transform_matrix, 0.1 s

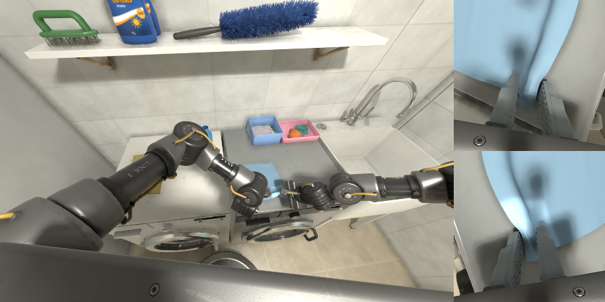R 455 -223 337, 42 30 -86, 86 18 48, 17. L 422 -58 336, 50 -11 -86, -86 -18 -48, 23. Base. Head 5 50. Camera 127 6 1006, 64 6 -77, 9 -100 0
right matrix: -0.294 0.859 0.418 0.455 0.938 0.175 0.299 -0.223 0.184 0.481 -0.857 0.337; gripper: 0.017
left matrix: 0.100 -0.860 0.501 0.422 -0.978 -0.177 -0.109 -0.058 0.182 -0.479 -0.859 0.336; gripper: 0.023
base: 0.000 0.000 0.000
head: 0.089 0.871

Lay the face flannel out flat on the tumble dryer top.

right matrix: -0.283 0.887 0.366 0.448 0.940 0.181 0.287 -0.225 0.188 0.425 -0.885 0.338; gripper: 0.035
left matrix: 0.111 -0.887 0.448 0.415 -0.976 -0.183 -0.121 -0.060 0.189 -0.424 -0.886 0.338; gripper: 0.034
